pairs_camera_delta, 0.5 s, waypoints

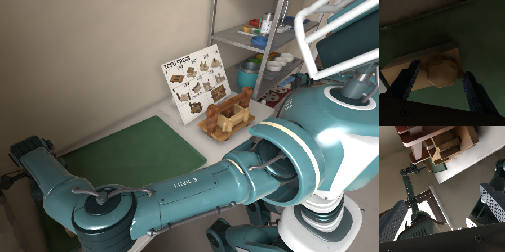R 433 -142 923, -85 51 -16, 32 71 63, 110. L -373 218 592, -3 76 65, -18 -64 75, 65. Base. Camera 1448, 3 -76 -64

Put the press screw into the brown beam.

R: position x=+0 y=+0 z=+0 | L: position x=-2 y=+1 z=+0 grip=-13 | base forward=+0 left=+0 turn_left=+0.0
